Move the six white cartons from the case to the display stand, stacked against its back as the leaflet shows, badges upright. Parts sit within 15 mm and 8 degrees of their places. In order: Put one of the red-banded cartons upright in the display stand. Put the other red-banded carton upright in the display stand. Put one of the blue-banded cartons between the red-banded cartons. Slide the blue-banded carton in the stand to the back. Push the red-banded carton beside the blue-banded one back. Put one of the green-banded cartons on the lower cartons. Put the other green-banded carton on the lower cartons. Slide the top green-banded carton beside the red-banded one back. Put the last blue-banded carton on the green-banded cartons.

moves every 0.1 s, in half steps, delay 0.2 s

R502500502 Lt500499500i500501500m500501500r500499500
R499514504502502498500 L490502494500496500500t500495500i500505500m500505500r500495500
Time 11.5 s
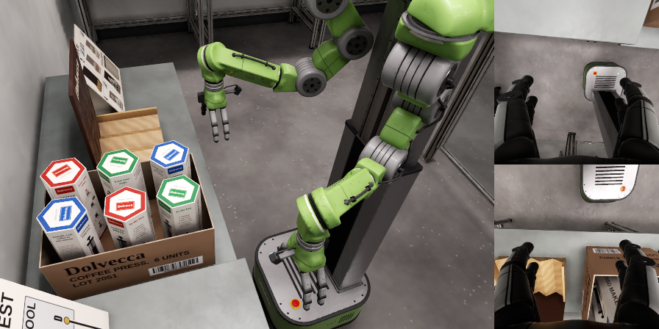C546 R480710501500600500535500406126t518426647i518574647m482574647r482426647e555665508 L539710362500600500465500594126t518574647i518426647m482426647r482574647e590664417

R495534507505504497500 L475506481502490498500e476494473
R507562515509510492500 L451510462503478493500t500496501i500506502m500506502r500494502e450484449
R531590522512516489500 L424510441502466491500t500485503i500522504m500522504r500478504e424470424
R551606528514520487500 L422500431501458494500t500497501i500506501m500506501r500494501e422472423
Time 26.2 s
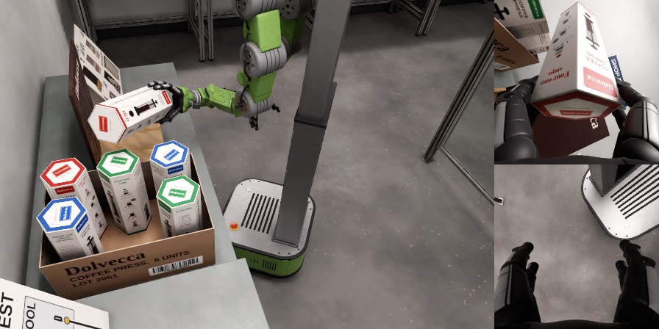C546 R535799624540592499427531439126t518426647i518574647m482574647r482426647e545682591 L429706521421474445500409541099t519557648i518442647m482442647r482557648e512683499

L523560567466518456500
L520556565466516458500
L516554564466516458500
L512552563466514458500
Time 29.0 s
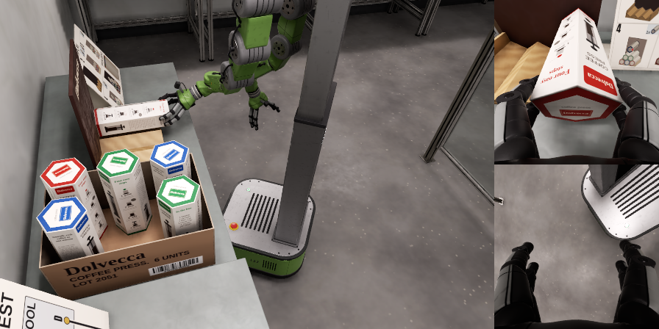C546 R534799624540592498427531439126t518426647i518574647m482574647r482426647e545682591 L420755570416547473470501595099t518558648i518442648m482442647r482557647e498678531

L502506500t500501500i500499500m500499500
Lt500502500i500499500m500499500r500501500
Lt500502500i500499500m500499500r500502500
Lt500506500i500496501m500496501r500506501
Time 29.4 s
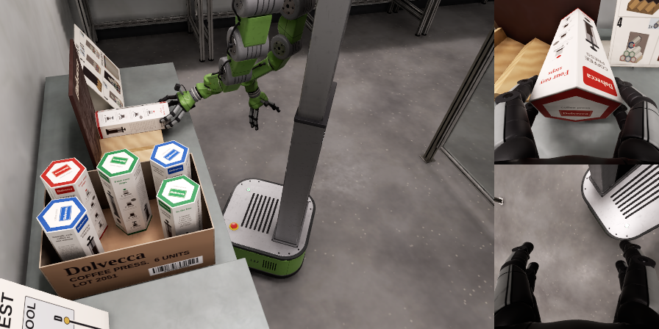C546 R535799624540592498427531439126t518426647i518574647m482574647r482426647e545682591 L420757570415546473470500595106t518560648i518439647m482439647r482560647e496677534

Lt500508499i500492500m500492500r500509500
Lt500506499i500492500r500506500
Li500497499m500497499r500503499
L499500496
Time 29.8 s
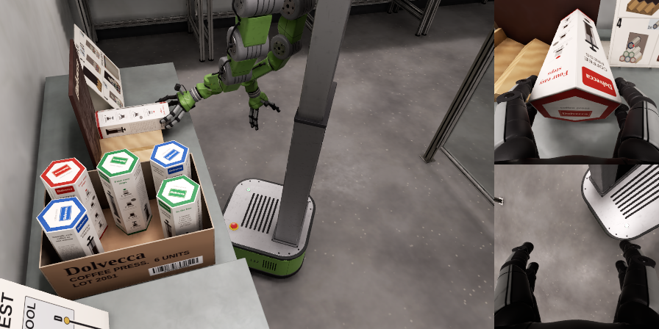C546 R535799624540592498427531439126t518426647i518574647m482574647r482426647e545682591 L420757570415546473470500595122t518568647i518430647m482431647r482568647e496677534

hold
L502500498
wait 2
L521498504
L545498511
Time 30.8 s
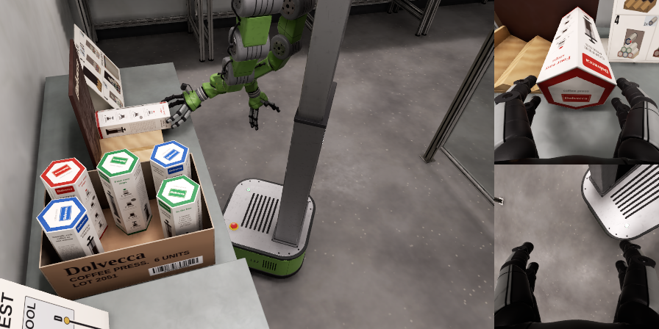C546 R535799624540592498427531439126t518426647i518574647m482574647r482426647e545682591 L430757573415546474470500596121t518569647i518432647m482432646r482568647e501677535

L525464491513488503500
L507440474522480506500
L490426453528474506500
L479422439529470504500
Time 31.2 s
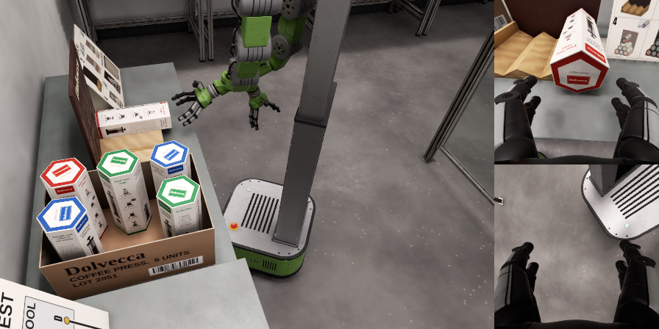C546 R535799624540592498427531439126t518426647i518574647m482574647r482426647e545682591 L438751573416546472465493593121t518569647i518432647m482432646r482568647e505679527

L470428427529468502500
L464438418527464500500
L458446403526460496500
L456450393525458495500
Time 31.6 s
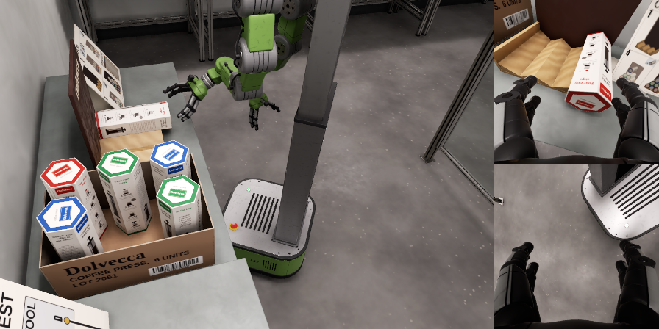C546 R535799624540592498427531439126t518426647i518574647m482574647r482426647e545682591 L434736560423553465446473580121t518569647i518432647m482432646r482568647e507680511

L455452385525456493500
L454452381527454492500
L453452379529454492500
L453454379529456492500
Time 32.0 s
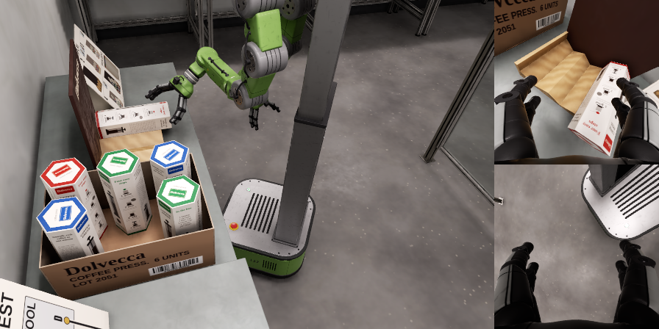C546 R535799624540592498427531439126t518426647i518574647m482574647r482426647e545682591 L425726537439565456423464553121t518569647i518432647m482432646r482568647e510678503

L451454378531456491500
L451452378533456493500
L451452380534456495500
L449452380534458497500
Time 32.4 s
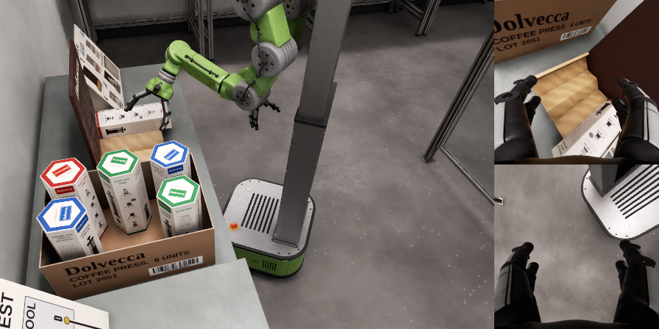C546 R535799624540592498427531439126t518426647i518574647m482574647r482426647e545682591 L415717512459580457409462516121t518569647i518432647m482432646r482568647e508676504

L448454382534462497500
L447452387534464499500
L446454393534466499500
L445454397535468501500
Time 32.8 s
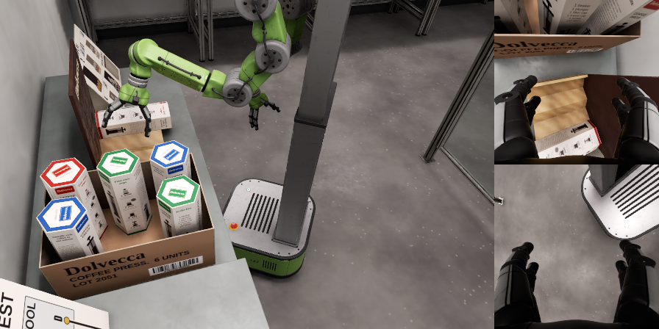C546 R535799624540592498427531439126t518426647i518574647m482574647r482426647e545682591 L403706485474592472409467475121t518569647i518432647m482432646r482568647e493673503

L443454398535470501500
L445458399533472501500
L448460403533474501500
L453464406531476500500
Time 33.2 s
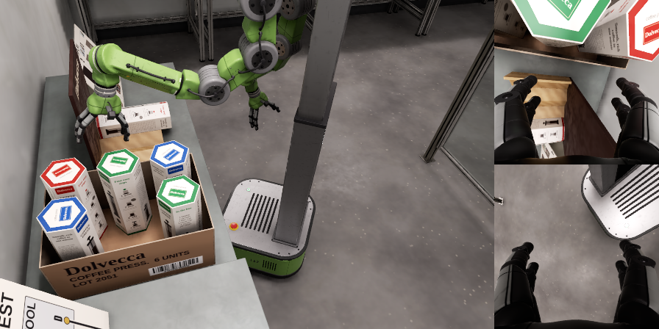C546 R535799624540592498427531439126t518426647i518574647m482574647r482426647e545682591 L392699466479597489416476451121t518569647i518432647m482432646r482568647e472664491

L459470406528478498500
L464476410524480499500
L472480420520482500500
L481484439516486499500
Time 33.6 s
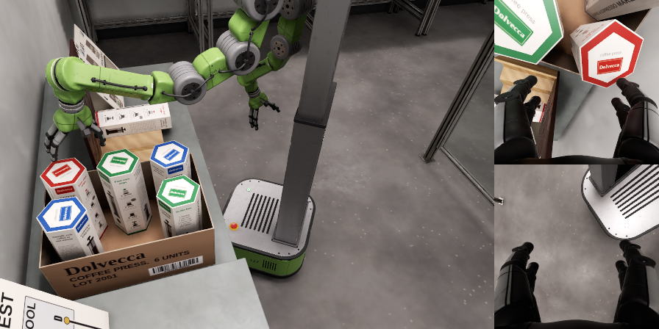C546 R534799623540592498427531439126t518426647i518574647m482574647r482426647e545682591 L382692446481598508426491433121t518569647i518432647m482432646r482568647e458650474

L490488461510492500500
L495492478504496501500
hold
L502498500
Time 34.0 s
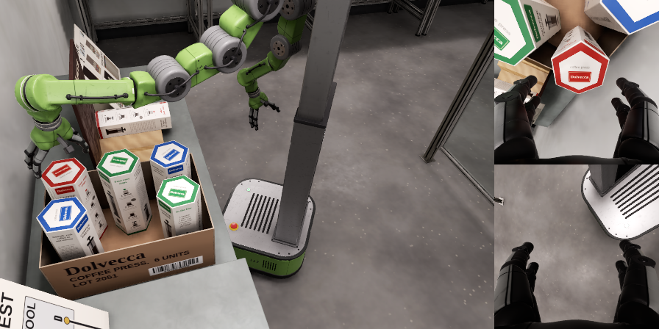C546 R534799623540592499427531439126t518426647i518574647m482574647r482426647e545682591 L377690434481597518432500427121t518569647i518432647m482432646r482568647e453642465

hold
hold
hold
L502498502
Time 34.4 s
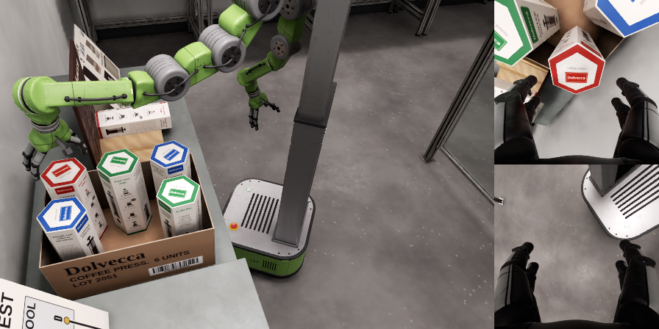C546 R534799623540592499427531439126t518426647i518574647m482574647r482426647e545682591 L377689434481597518432500426121t518569647i518432647m482432646r482568647e453642465

L503496503
L503496505
hold
hold
hold
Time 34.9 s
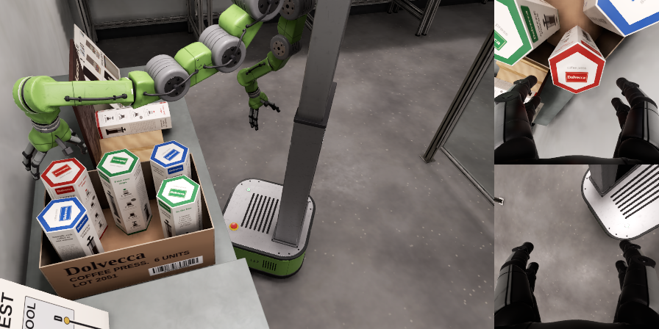C546 R535799623540592499427531439126t518426647i518574647m482574647r482426647e545682591 L377689434481597518432500426121t518569647i518432647m482432646r482568647e453642465

L502516502
L502536502
L503552503
L502558502t500497500i500502500m500503500r500498500
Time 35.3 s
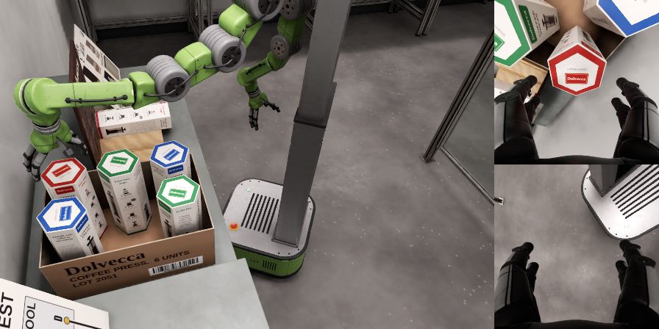C546 R535799623540592499427531439126t518426647i518574647m482574647r482426647e545682591 L377693434481597518432500426121t518569647i518432647m482432646r482568647e453643465

L502560502t500491500i500508500m500509500r500492500
L502554502t500488500i500511500m500512500r500488500
L504542501t500490500i500511500m500512500r500489500
L504526501t500498500i500506500m500501500r500494500
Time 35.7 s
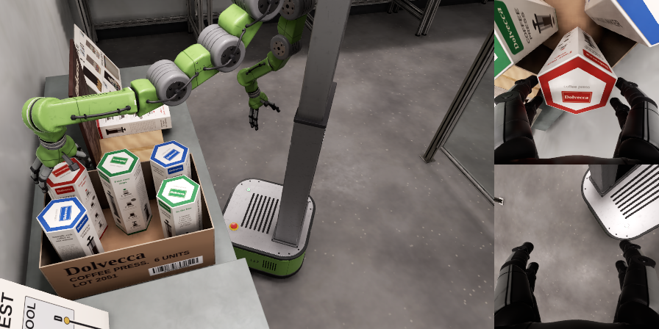C546 R534799623540592499427531439126t518426647i518574647m482574647r482426647e545682591 L377706434481597518432501426106t518561647i518439647m482439647r482561647e453647466

L504514501t500495502i500513502m500515502r500487502
Lt500484502i500529501m500531501r500471501
Lt500474502i500541499m500543498r500458499
Lt500475501r500459498
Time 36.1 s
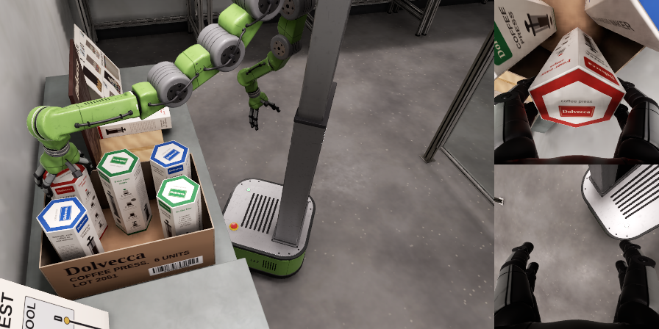C546 R535799623540592499427531439126t518426647i518574647m482574647r482426647e545682591 L377710434481596518432500426102t518560647i518442647m482442647r482559647e454647466

L502500502
L502482502m500541497
L503460503
L502428502498500500500
L505410503
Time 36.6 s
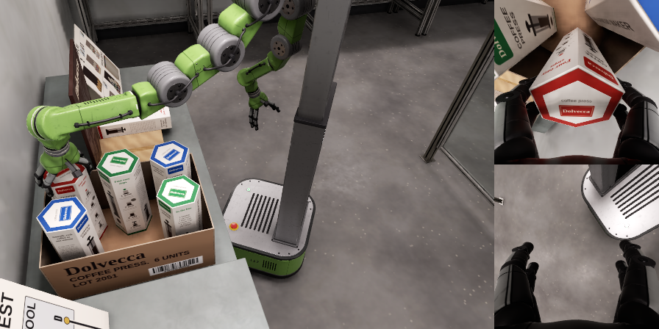C546 R534799623540592499427531439126t518426647i518574647m482574647r482426647e545682591 L377708434481597518432501426099t518558648i518443647m482443647r482558647e454647466

L508400510496500499500
L511402520493500497500
L511404532487500499500
L514408546484502501500
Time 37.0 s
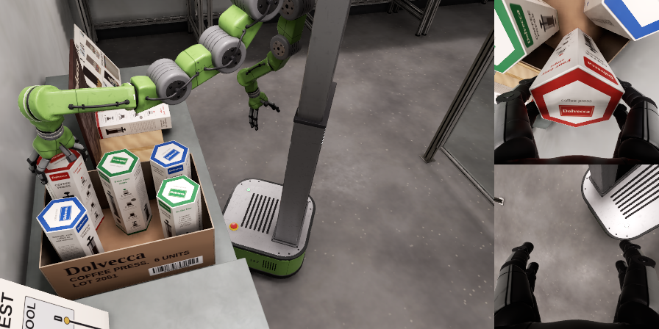C546 R534799623540592499427531439126t518426647i518574647m482574647r482426647e545682591 L378691435481597515433499426099t518558648i518443647m482443647r482558647e454644467

L519410559478502505500
L523414567475502507500
L530418573472506512500
L535424578468510515500
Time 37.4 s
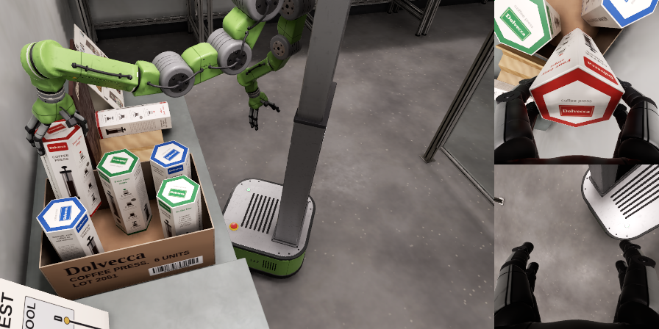C546 R534799623540592499427531439126t518426647i518574647m482574647r482426647e545682591 L381673445479598502432487428099t518558648i518443647m482443647r482558647e457644477

L541436583467514515500
L544444589468516513500
L549456596470518511500
L552466597472520510500
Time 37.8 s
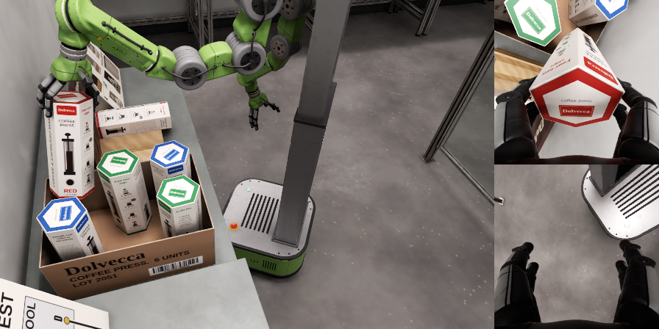C546 R535799623540592499427531439126t518426647i518574647m482574647r482426647e545682591 L388659461467593482430463439099t518558648i518443647m482443647r482557647e468649492

L552476597475520507500
L552484597477518505500
L553494593480516502500
L552504589482516500500
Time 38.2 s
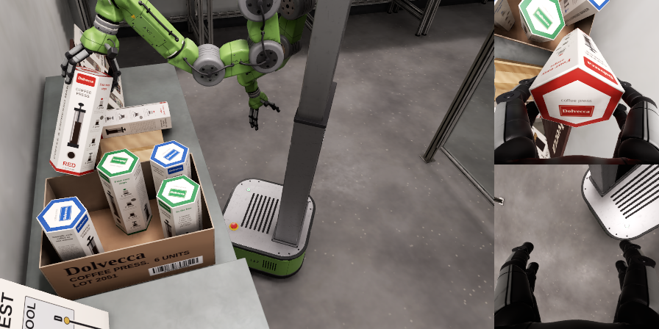C546 R535799624540592499427531439126t518426647i518574647m482574647r482426647e545682591 L399653484456584469426447460099t518558648i518443647m482443647r482557647e482654503

L551514583483516496500
L550522579482514494500
L551532575482514494500
L553540573480514492500
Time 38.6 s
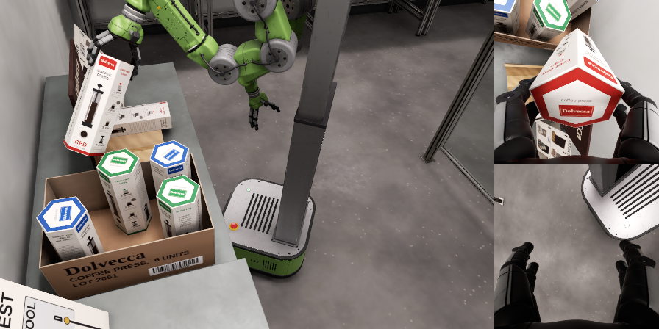C546 R535799624540592499427531439126t518426647i518574647m482574647r482426647e545682591 L408655500454581464421444474099t518558648i518443647m482443647r482557647e494656508

L554554568474516491500
L553564566470520492500
L552578560464524494500
L551588555460526494500
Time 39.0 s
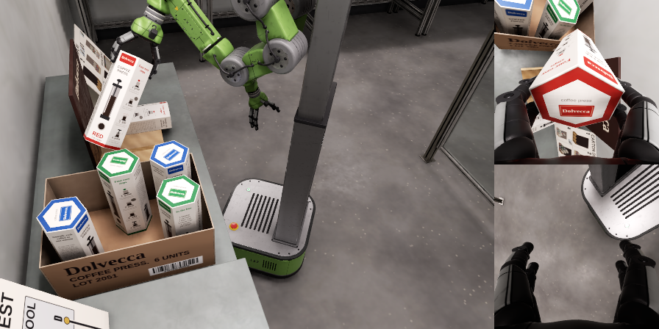C546 R535799624540592499427531439126t518426647i518574647m482574647r482426647e545682591 L419666515454578457416446492099t518558648i518442647m482442647r482557647e503660507

L551598548456528497500
L552606542453532498500
L552614534451536500500
L552620524452540504500
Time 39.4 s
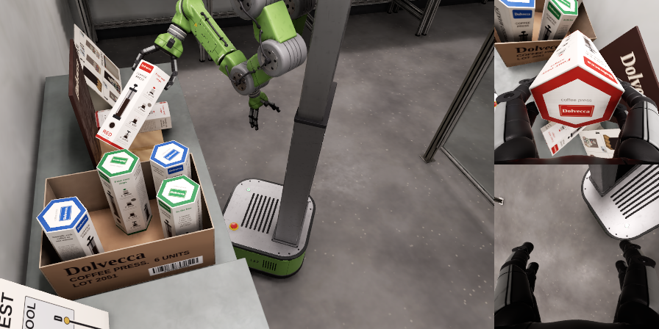C546 R535799624540592499427531439126t518426647i518574647m482574647r482426647e545682591 L430686526447565445416452524099t518558648i518442647m482442647r482557647e510666502

L548624512452542506500
L539624502452544506500
L529624492452546506500
L520620481456546505500
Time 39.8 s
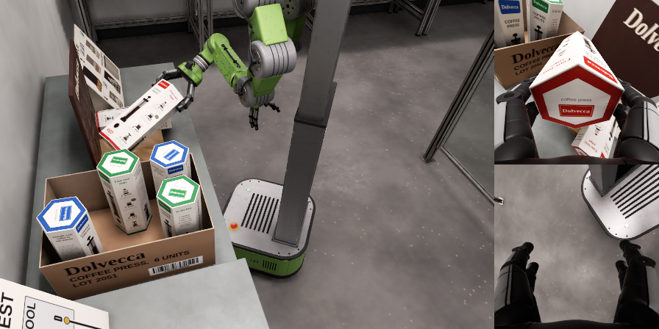C546 R535799624540592499427531439126t518426647i518574647m482574647r482426647e545682591 L439711531429543444430465562099t518558648i518443648m482443647r482557647e513673494

L509610476462544502500
L502598473466540501500
L496576474474532502500
L495556478482524500500
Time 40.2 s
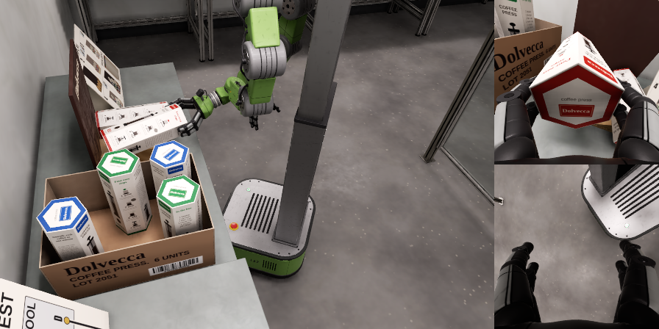C546 R535799624540592499427531439126t518426647i518574647m482574647r482426647e545682591 L442736527412526460456487589099t518558648i518443648m482443647r482557647e513678490

L497536484488514501500
L500520490492508500500
L499508496
L502502498498502502500
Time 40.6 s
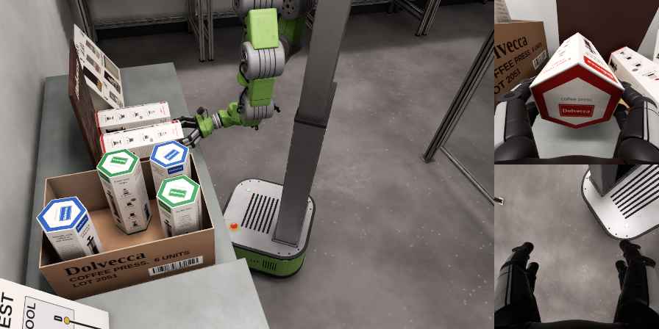C546 R535799624540592499427531439126t518426647i518574647m482574647r482426647e545682591 L441747524407523471470499595099t518558648i518443648m482443647r482557647e514679489

hold
L502496500499500504500
hold
L498498498497500507500
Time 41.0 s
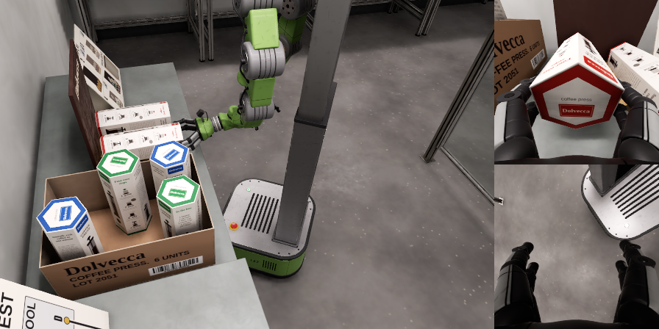C546 R535799624540592498427531439126t518426647i518574647m482574647r482426647e545682591 L441748523407524472471500596099t518558648i518443648m482443647r482557647e514679488

L489506494498500509500
L481514488498498509500
L482522481
L486526483499500506500
